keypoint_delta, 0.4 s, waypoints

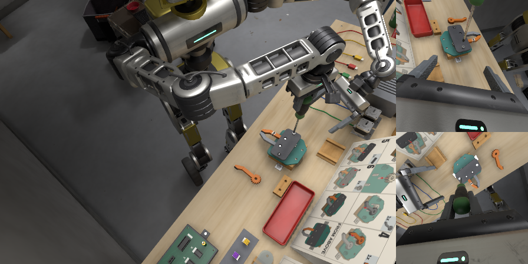R 199 634 428, -2 100 0, -89 -2 -45, 29. L 289 763 463, -71 65 -27, -35 0 94, 110. Base. Camera 881, -13 86 49, 99 15 0

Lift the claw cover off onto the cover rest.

R489500483476499473528501535 L501501500499498499501498500 B499500500
